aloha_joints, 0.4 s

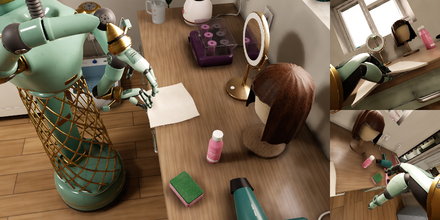R joints 137 0 63 68 110 70 -119, 466 14 295, 0 0 -100, 100 0 0, 81, tips 13 -10 103, 18 89 104, 3 90 105. L joints 83 -19 17 112 57 116 33, 363 153 17, 73 21 -65, -41 -62 -67, 1, tips 13 -29 106, 19 -42 105, 3 -43 106. Torso joints 637. Camera 893 -435 866, -41 53 -74, 80 60 -1
[1.451, -0.340, 0.300, 1.947, 1.002, 2.019, 0.583, 0.01, 0.013, -0.029, 0.106, 0.019, -0.042, 0.105, 0.003, -0.043, 0.106, 2.393, 0.001, 1.107, 1.179, 1.927, 1.222, -2.069, 1.00, 0.013, -0.010, 0.103, 0.018, 0.089, 0.104, 0.003, 0.090, 0.105, 0.637]

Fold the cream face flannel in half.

[1.578, -0.273, 0.367, 2.074, 0.977, 1.940, 0.604, 0.00, 0.014, -0.048, 0.099, 0.017, -0.030, 0.101, 0.004, -0.037, 0.103, 2.393, 0.001, 1.107, 1.179, 1.927, 1.222, -2.069, 1.00, 0.013, -0.010, 0.103, 0.018, 0.089, 0.104, 0.003, 0.090, 0.105, 0.637]
